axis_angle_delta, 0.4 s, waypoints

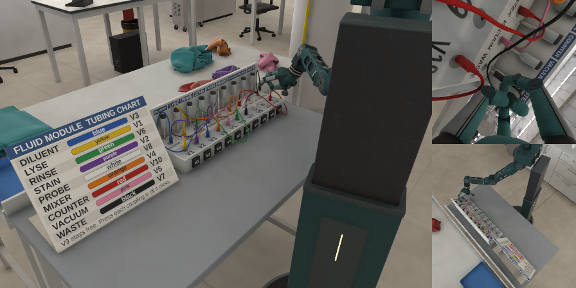R 516 462 996, 0 90 -44, 5 44 90, 14, tips 0 30 105, 7 4 149, -7 4 149. Base. Camera -898 15 1625, 76 36 -54, 43 -90 0

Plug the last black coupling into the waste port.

position: 0.3 -1.4 7.5; rotation: 0.82 -0.55 -0.14 3.1; gripper: 0.0; thumb: 0.0 -0.1 0.1; index: -1.0 -0.5 -0.6; middle: 1.0 -0.5 -0.6
base: 0.0 0.0 0.0
